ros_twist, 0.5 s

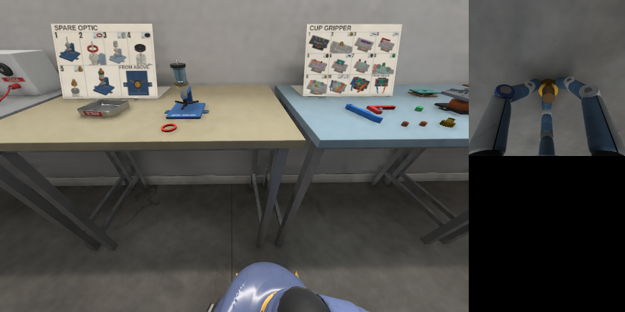R -30 -450 16, 0 0 -100, 99 -12 0, 28, tips 0 -20 147, 21 12 148, -19 10 148. Base. Camera 26 149 1092, 78 -2 -63, -3 -100 0

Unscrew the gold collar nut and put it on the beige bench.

twist: {linear: {x: 0.000, y: 0.000, z: 0.014}, angular: {x: 0.00, y: 0.00, z: 0.00}}
gripper: {position: 0.010}
thumb: {thumb_x: 0.000, thumb_y: 0.027, thumb_z: -0.015}
index: {index_x: -0.022, index_y: -0.013, index_z: -0.020}
middle: {middle_x: 0.035, middle_y: -0.021, middle_z: -0.022}
cmd_vel: {linear: {x: 0.000, y: 0.000}, angular: {z: 0.000}}
